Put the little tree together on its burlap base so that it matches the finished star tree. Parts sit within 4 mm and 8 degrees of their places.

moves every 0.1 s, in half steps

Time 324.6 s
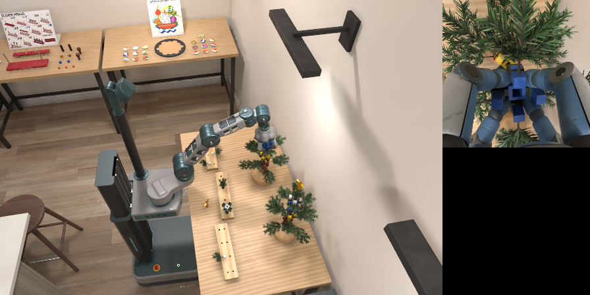C551 R560838527517599504581489443026t500478657i522500657m500523657r478500656e484801514

R504506502498500500500i488497495m501490496r510497496
R504506502i488497495m501490496r510497496
R502506500i488497495m501490496r510497496
R502506500i488497495m501490496r510497496
R500506500i488497495m501490496r510497496
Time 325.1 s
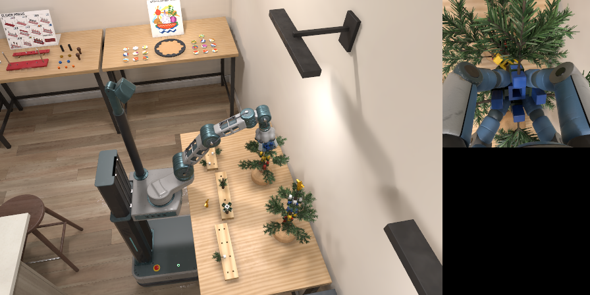C551 R561839527517599503581488443026t500478657i522500657m500523657r477500657e484802514

R500506500i488497494m501490496r510497495
R500506500i488497494m501490496r510497495
R500510500i488497494m501490496r510497495
R500500500i488497495m501490496r510497496
Ri488497495m501490496r510497496
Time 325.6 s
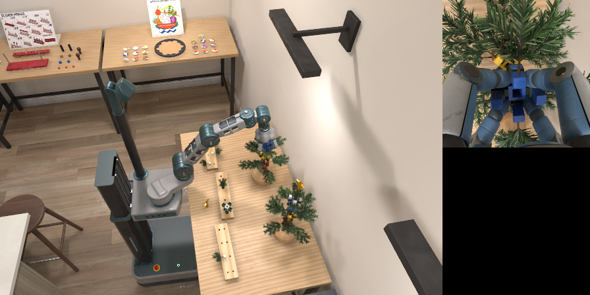C551 R561840528517599504581488443026t500478657i522500657m500523657r478500656e484802514

Ri488497495m501490496r510497496
Ri488497495m501490496r510497496
R500500500i488497495m501490496r510497496
Ri488497495m501490496r510497495
R498496500i488497495m501490496r510497495
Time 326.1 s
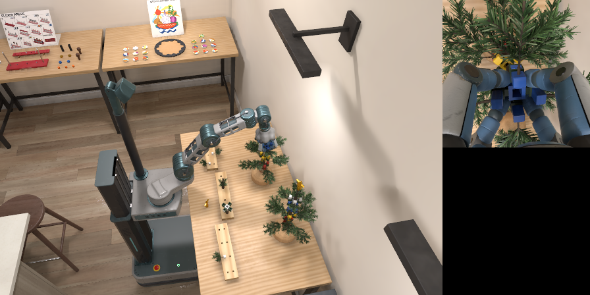C551 R561840527517599503581488443026t500478657i522500657m500523657r478500656e484802514

R494488499i488497495m501490496r510497495
R494486499500500498500i488497495m501490496r510497496
Ri488497495m501490496r510497496
Ri488497495m501490496r510497496
Ri488497495m501490496r510497496
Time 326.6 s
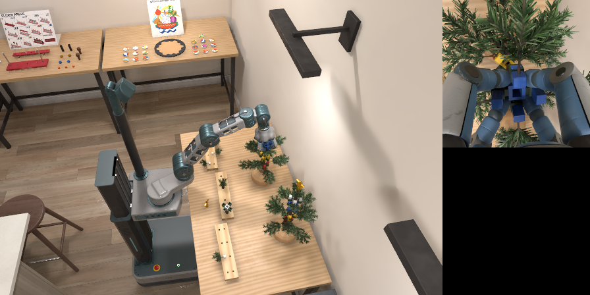C551 R560838527517598503581488443026t500478657i522500657m500523657r478500656e483801514

Ri488497495m501490496r510497496
R498500498i488497495m501490496r510497496
R496502496502498502500i488497495m501490496r510497496
R494504497i488497495m502490496r510497496
R498506498500500502500i488497495m502490496r510497496
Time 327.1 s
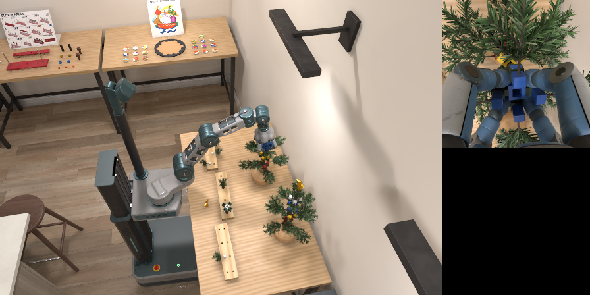C551 R559839527516599505582489443026t500478657i522500657m500523657r477500657e482800514

R500506500i488497495m502490496r510497496
R502506500i488497495m502490496r510497496
R500506500i488497495m502490496r510497496
R500508500i488497495m502490496r510497496
R500508500i488497495m502490496r510497496
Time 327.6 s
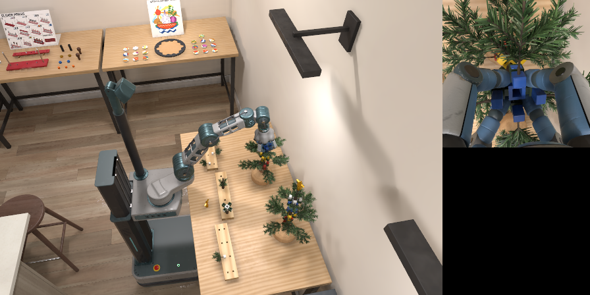C551 R560841527516599504582489443026t500478657i522500657m500523657r478500657e482800514

R500508500i488497495m502490496r510497496
R498510500i488497495m502490496r510497496
R498512502i488497495m502490496r510497496
R498510502i488497495m502490496r510497495
R500512500i488497495m502490496r510497495
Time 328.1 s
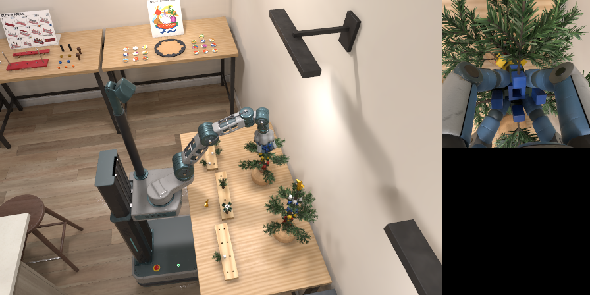C551 R560843527516599504582489443026t500478657i522500657m500523657r478500657e482800516

R500510498i488497495m502490496r510497495
Ri488497495m502490496r510497496
Ri488497495m502490496r510497496
Ri488497495m502490496r510497496
Ri488497495m502490496r510497496
Ri488497495m502490496r510497496
Rt500503499i494499498m501495498r505499498
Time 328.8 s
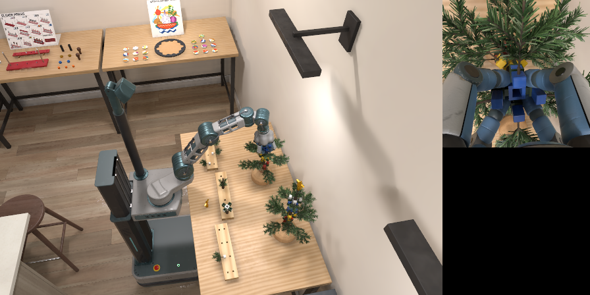C551 R559844527516599504582489443027t500477657i523500657m500523657r477500657e482801517

Rt500499500i501500500m500501500r500500499
Rt500498500i502500500m500502500r498500500
Rt500496500i504500500m500504500r496500500
Rt500491500i509500500m500509500r491500500
Rt500490500i510500500m500509500r490500500
Rt500494500i507500500m500506500r494500500
Ri503500500r497500501
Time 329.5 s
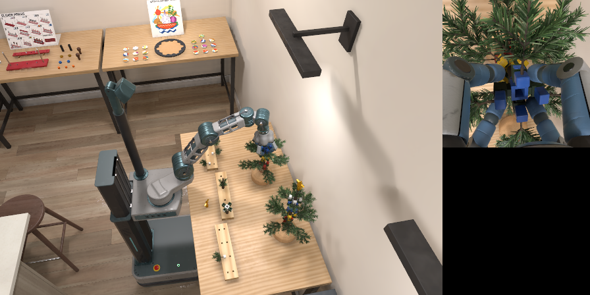C551 R560844527516599504582489443047t500467657i533500657m500532657r467500657e482801517

R500494498
R500484498
R500474500e502492476
R498466500t500500501e508496477
R494458499
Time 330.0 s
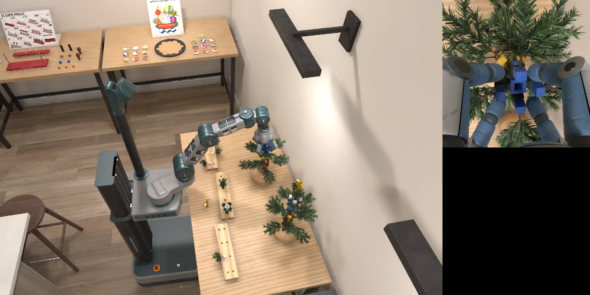C551 R559840527516599504582489443047t500467657i533500658m500533657r466500658e482800513

R488454499
R480454498
R475456492
R465462489
R453470486
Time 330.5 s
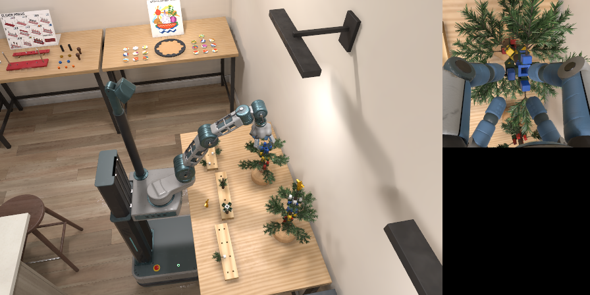C551 R554828525516599504582489443047t500467658i533500658m500533657r467500658e481798511

R442476483
R438482479
R452490482
R475496492
hold
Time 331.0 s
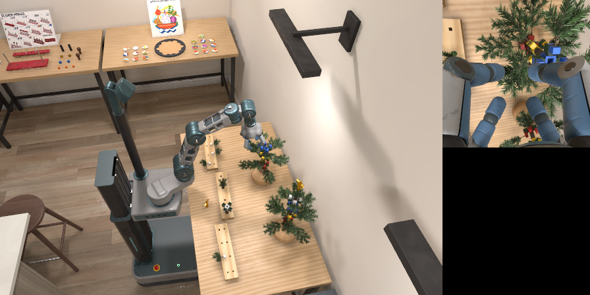C551 R541824521517598504582489443047t500467658i533500658m500533657r467500658e467792509

hold
hold
Rt500497501i505500502m500503501r496500501
Rt500483504i521500504m500518505r479500504
Rt500465504i553500502m500539505r447500502
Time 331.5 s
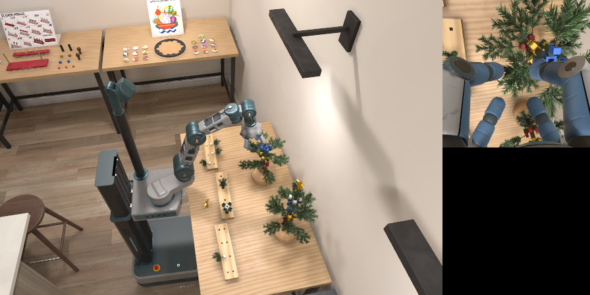C551 R541824521516599504582489443056t500462659i539500659m500537659r462500659e467792510

Rt500453501i576500486m500549501r424500486
Rt500458496i563500482m500545495r437500482
Rt500472495i538500483r462500483
Ri516500490m500514496r482500489
Ri509500493r491500494
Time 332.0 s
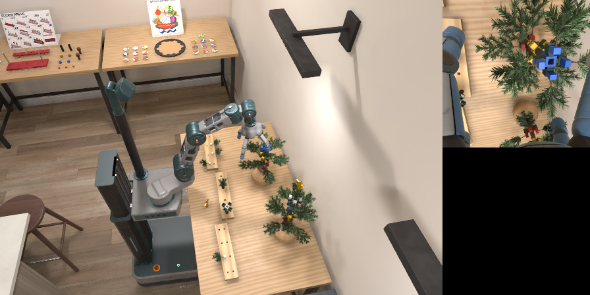C551 R541824521516599504582489443161t500407658i615500645m500591658r385500645e467792510

Ri509500493r492500494
R496492504500494500500t500512500i507500494m500488500r494500495
R491478511498486500500
R480474524494466501500t500510500m500489500r498500498
R467484543490442503500t500510499m500490499
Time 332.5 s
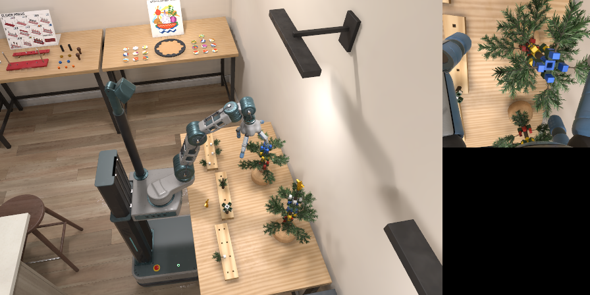C551 R539821524515599504588488454145t500418658i624500638m500582658r376500639e468792510

R453498556488424503500t500510500m500489500
R443514563486414505500t500510500m500489500
R439524565488410505500t500511500m500488500
R441532567490410505500t500511500m500489500
R443536567490410505500t500511500m500489500
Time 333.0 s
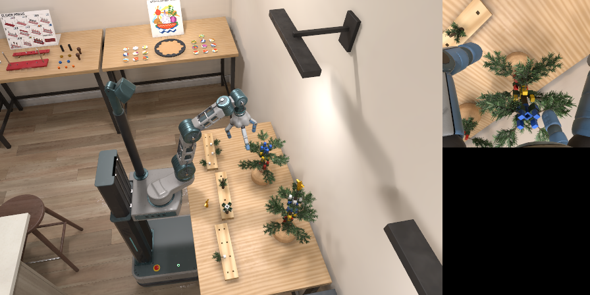C551 R525825540510599503595490531113t500434658i624500638m500566658r376500638e459790512

R444538569491408507500t500511500m500488500
R444542571493408507500t500511500m500488500
R442544569495410506500t500511500m500488500
R439550567497412506500t500512500m500488500
R440560569497414506500t500512500m500488500
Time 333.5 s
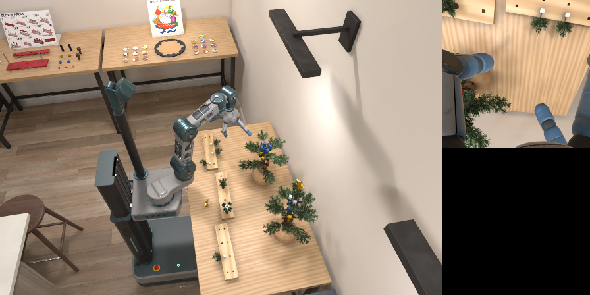C551 R509836559503600501539498592079t500451658i624500638m500549658r376500638e453789514

R440572573499430506500t500513500m500487500
R436582578500452504500t500513500m500487500
R436592574500470500500t500513500m500487500
R439598565500478498500t500514500m500487500
R449598556502482500500t500509499m500487499
